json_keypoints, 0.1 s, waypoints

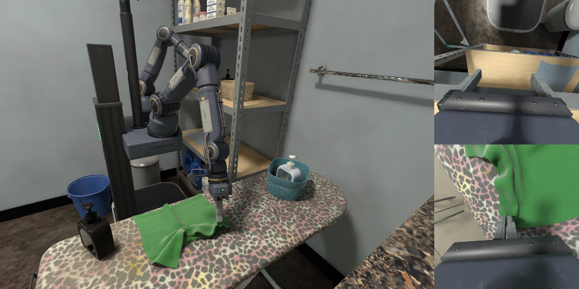R 62 -697 698, -13 -36 -92, 32 86 -38, 3. L 374 -48 892, 0 0 -100, 0 100 0, 110. Camera -237 -1126 1197, 50 77 -41, 85 -53 4
{"right": {"points": [77.6, -653.8, 808.9, 58.3, -706.9, 702.4, 65.6, -687.3, 693.7]}, "left": {"points": [374.4, -48.4, 1011.9, 374.2, 16.9, 892.0, 374.2, -113.1, 891.7]}}

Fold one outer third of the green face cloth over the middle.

{"right": {"points": [95.1, -621.1, 805.2, 66.2, -684.6, 707.0, 73.4, -668.9, 696.9]}, "left": {"points": [374.3, -48.0, 1012.0, 374.2, 17.2, 892.1, 374.2, -112.8, 892.0]}}
